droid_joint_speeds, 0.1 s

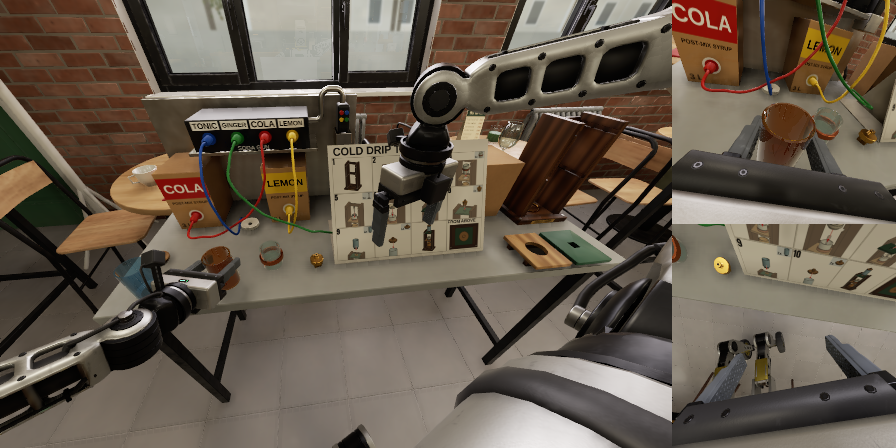R joints -14 120 20 127 115 -76 42, 325 -301 202, 0 0 -100, 0 -100 0, 110. L joints 67 38 -99 104 -17 -32 -86, 539 19 72, 76 -58 -31, -60 -80 1, 57. Torso joints 355. Base. Head -29 39. Camera 115 -42 459, 68 -38 -63, -49 -87 0

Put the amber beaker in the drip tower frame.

[0.00, 0.00, 0.00, 0.00, 0.00, 0.00, 0.00, 0.00, 0.33, 0.16, -0.09, 0.45, 0.39, -0.23, -0.17, 0.57, 0.000, 0.000, 0.000, 0.00, 0.00, 0.00]
